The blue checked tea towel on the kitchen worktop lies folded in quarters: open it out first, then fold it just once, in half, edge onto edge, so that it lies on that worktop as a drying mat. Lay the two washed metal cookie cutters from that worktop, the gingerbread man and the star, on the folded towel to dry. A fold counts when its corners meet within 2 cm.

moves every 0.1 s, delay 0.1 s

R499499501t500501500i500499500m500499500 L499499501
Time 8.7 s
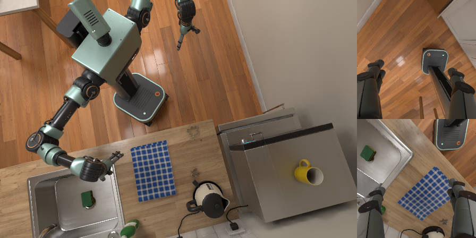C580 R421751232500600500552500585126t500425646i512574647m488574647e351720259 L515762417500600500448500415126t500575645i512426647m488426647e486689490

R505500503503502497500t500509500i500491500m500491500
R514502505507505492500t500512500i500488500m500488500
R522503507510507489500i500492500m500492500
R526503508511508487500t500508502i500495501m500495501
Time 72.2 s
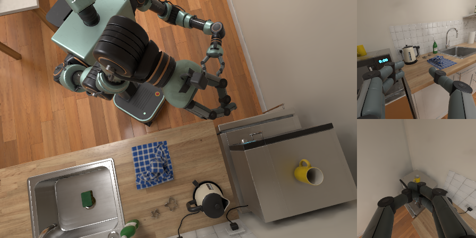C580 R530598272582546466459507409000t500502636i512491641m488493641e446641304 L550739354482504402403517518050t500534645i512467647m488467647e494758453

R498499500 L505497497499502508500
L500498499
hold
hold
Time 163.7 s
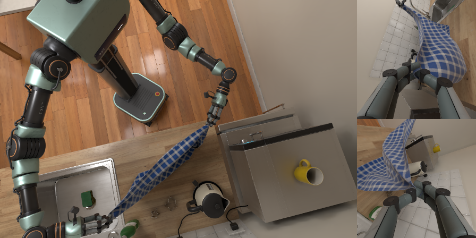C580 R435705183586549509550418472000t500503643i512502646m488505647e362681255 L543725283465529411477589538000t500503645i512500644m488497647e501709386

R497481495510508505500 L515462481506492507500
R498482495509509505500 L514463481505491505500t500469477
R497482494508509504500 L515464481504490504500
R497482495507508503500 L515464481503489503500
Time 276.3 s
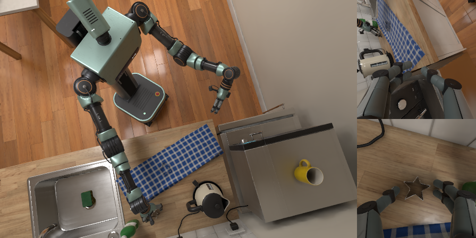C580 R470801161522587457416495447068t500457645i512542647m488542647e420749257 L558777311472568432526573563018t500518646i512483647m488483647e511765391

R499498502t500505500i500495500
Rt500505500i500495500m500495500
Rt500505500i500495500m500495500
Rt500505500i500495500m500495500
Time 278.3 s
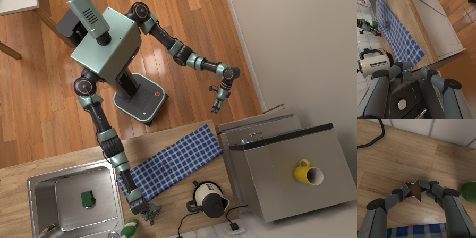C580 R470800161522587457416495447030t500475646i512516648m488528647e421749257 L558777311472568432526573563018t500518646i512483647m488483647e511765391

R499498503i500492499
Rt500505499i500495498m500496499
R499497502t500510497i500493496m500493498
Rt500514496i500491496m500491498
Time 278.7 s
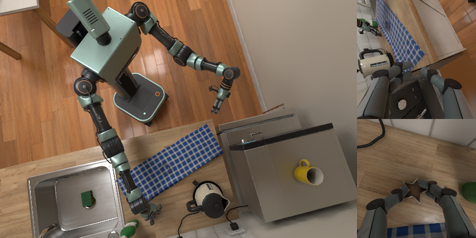C580 R470800161522587457416495447029t500474646i512513648m488526647e420749257 L558777311472568432526573563018t500518646i512483647m488483647e511765391

Rt500510497i500493497m500495499
Rt500508498
hold
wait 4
R498498504
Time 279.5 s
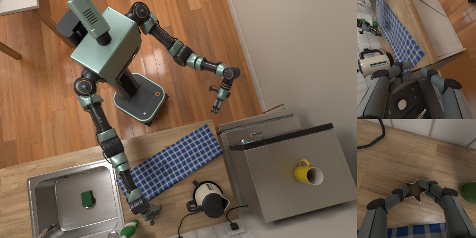C580 R470800161522587457416495447028t500476645i512514647m488527647e421748257 L558777311472568432526573563018t500518646i512483647m488483647e511765391

hold
hold
hold
R499488503
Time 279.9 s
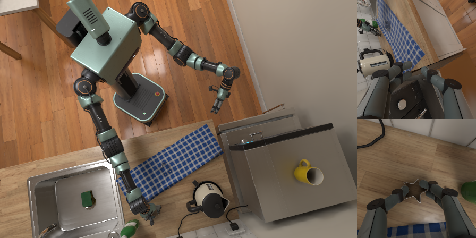C580 R470800161522587457416495447028t500476645i512514647m488527647e420750257 L558777311472568432526573563018t500518646i512483647m488483647e511765391

R498477505
R496468510
R493467518
R491475526
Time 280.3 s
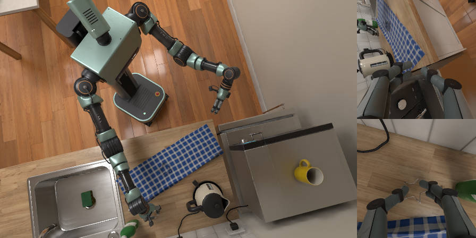C580 R470793162522587457416495447028t500476645i512514647m488527647e418752257 L558777311472568432526573563018t500518646i512483647m488483647e511765391

R489484532t500510497i500491497m500493498
R488492537t500511497m500492498
R487496541t500512496i500490496
R486499544
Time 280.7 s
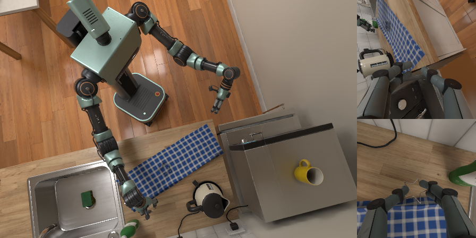C580 R466785174522587456415495447027t500476645i512514647m488527647e407763258 L558777311472568432526573563018t500518646i512483647m488483647e511765391

R486500544
R487503542t500511497m500491498
R487507542
R488512539
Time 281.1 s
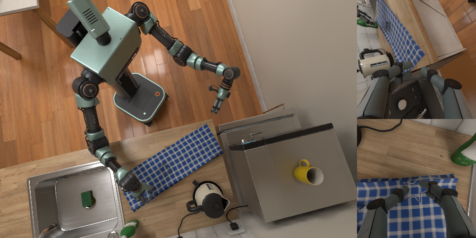C580 R460786192522587456416495447027t500476645i512514647m488527647e391771261 L558777311472568432526573562018t500518646i512483647m488483647e512765391

R490517534
R493519526
R495517520
R497510512t500508498i500493498m500494499
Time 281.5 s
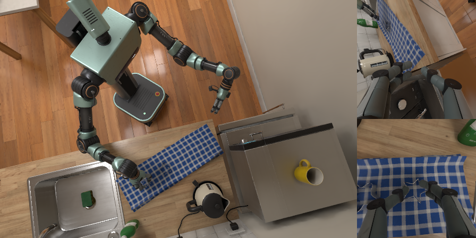C580 R456792206522587456415495447027t500476645i512514647m488527647e377773263 L558777311472568432526573562018t500518646i512483647m488483647e512765391

hold
Rm500494498
hold
hold
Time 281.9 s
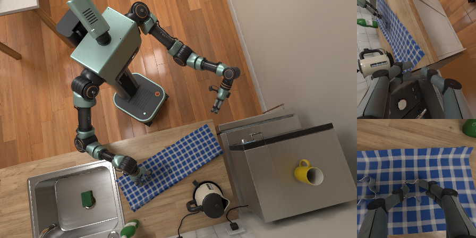C580 R456795209522587457416495447028t500476645i512514648m488527647e375773264 L558777311472568432526573563018t500518646i512483647m488483647e512765391

hold
R499499501
R499499500
hold
hold
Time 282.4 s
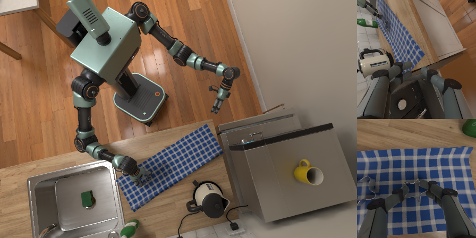C580 R456795208522587457416495447028t500476645i512514648m488527647e375773264 L558777311472568432526573563018t500518646i512483647m488483647e512765391

R500499501
R500502501
R499506502
R499506502
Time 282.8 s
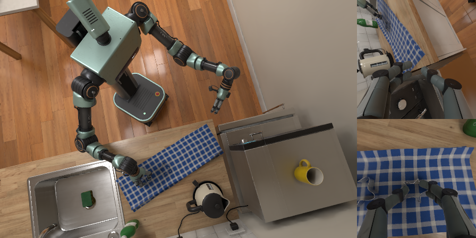C580 R456796208522587457416495447028t500476645i512514648m488527647e375774264 L558777311472568432526573563018t500518646i512483647m488483647e512765391

R499504501
R500502501
R499501501
hold
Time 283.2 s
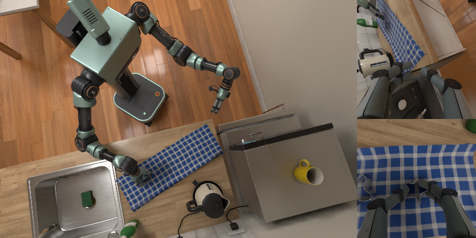C580 R456799208522587457416495447028t500476645i512514648m488527647e374775265 L558777311472568432526573563018t500518646i512483647m488483647e512765391

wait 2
Rt500504499i500496499m500497500
Rt500499500i500499500m500499500
R500498502t500498500i500501500m500502500
Rt500497500i500503500m500503500
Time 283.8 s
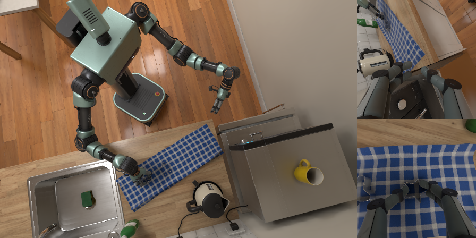C580 R456799208522587457416495447029t500475646i512514648m488527647e374775265 L558777311472568432526573563018t500518646i512483647m488483647e512765391

Rt500497500i500504500m500505500
Rt500493500i500512499m500508500
Rt500487500i500522499m500514500
Rt500490500m500510500
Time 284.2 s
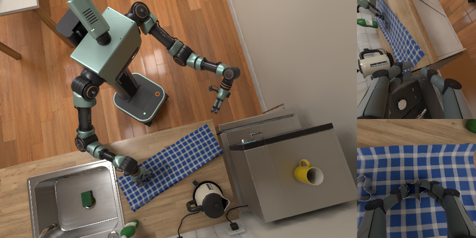C580 R456799208522587457416495447038t500471646i512519648m488532647e375775265 L558777311472568432526573563018t500518646i512483647m488483647e512765391

Rm500504500
Rm500498500
hold
R499498501
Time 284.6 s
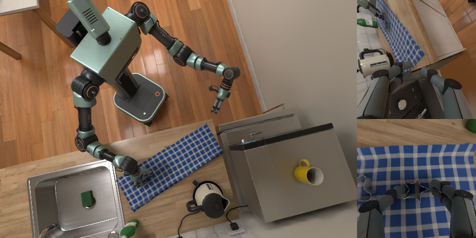C580 R456799208522587457416495447061t500461646i512538647m488539647e375775265 L558777311472568432526573563018t500518646i512483647m488483647e512765391

R499497501
R499495501
R499491502i500499500
R498483502
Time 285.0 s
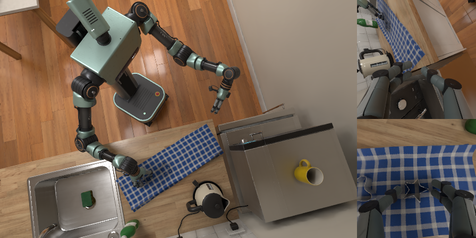C580 R456798208522587457416495447060t500461646i512539647m488538647e375774265 L558777311472568432526573563018t500518646i512483647m488483647e512765391

R497476503500502500500
R496471504500507500500
R495470506500510500500
R493471509500511500500
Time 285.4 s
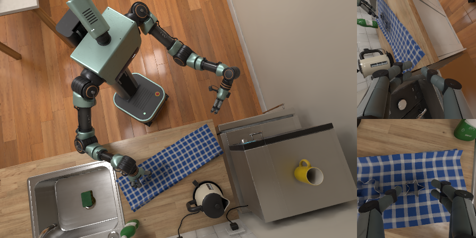C580 R454788209520587456412496452060t500461646i512538647m488538647e376771262 L558777311472568432526573563018t500518646i512483647m488483647e512765391

R490473511500510500500
R487474513500511501500
R484476515500511501500
R483480518500510500500
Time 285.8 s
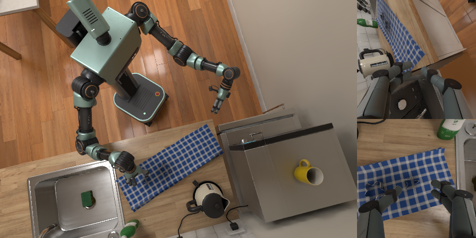C580 R450777213512587453406495466060t500461646i512538647m488538647e378769260 L558777311472568432526573563018t500518646i512483647m488483647e512765391

R483483518500509500500
R483486516500507500500
R487490512500505500500
R493496507
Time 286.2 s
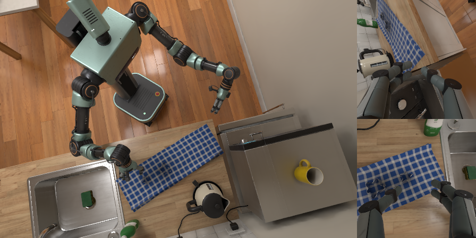C580 R443771219507587451403495478060t500461646i512538647m488538647e374763258 L558777311472568432526573563018t500518646i512483647m488483647e512765391

hold
R499499501
hold
hold
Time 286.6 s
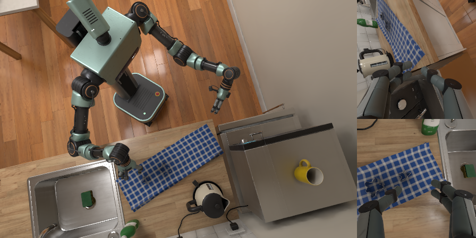C580 R442770220506587452402495479060t500461646i512538647m488538647e372761257 L558777311472568432526573563018t500518646i512483647m488483647e512765391

Lt500508500i500492500m500492500
Lt500516500i500484500m500484500
Lt500517500i500483500m500483500
Li500488500m500488500
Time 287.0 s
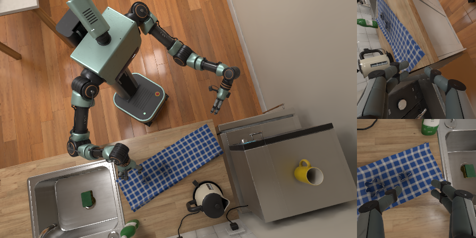C580 R442770220506587452402495479060t500461646i512538647m488538647e372761257 L558777311472568432526573563038t500529646i512473647m488473647e512765391

hold
hold
hold
hold
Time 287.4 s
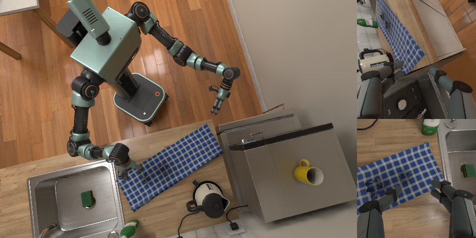C580 R442770220506587452402495479060t500461646i512538647m488538647e372761257 L558777311472568432526573563054t500536646i512465647m488465647e512765391

hold
hold
hold
hold
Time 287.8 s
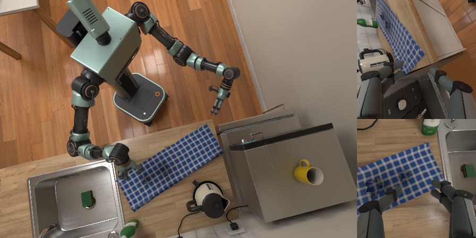C580 R442770220506587452402495479060t500461646i512538647m488538647e372761257 L558777311472568432526573563054t500536646i512465647m488465647e512765391

hold
hold
hold
hold
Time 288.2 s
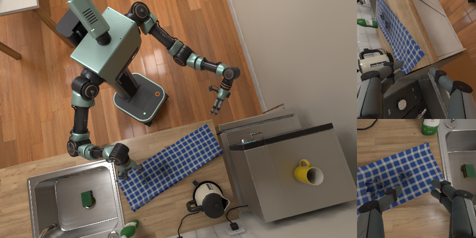C580 R442770220506587452402495479060t500461646i512538647m488538647e372761257 L558777311472568432526573563054t500536646i512465647m488465647e512765391

done
